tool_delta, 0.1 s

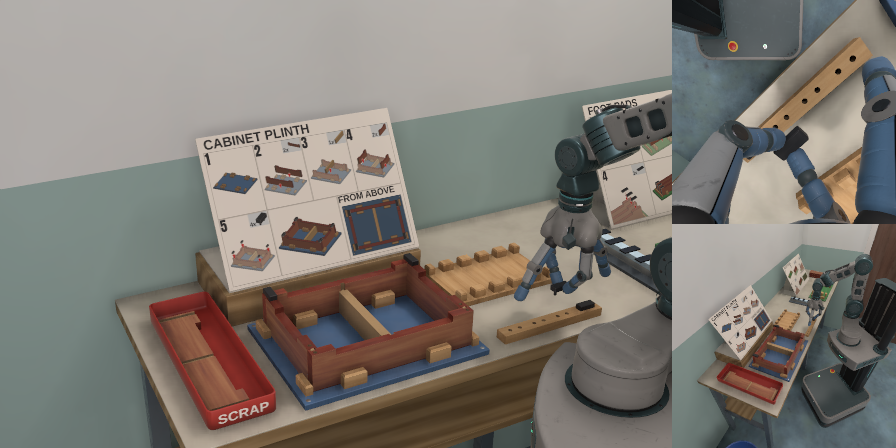R 429 806 1397, -1 100 0, -45 0 89, 10, tips 0 -11 157, 104 0 153, 0 17 157, -101 0 154. Base. Camera 885, 0 44 90, 100 1 0

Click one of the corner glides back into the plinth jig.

R523501479500500492490t500519489i497500502m500471482r503500502 B500500500
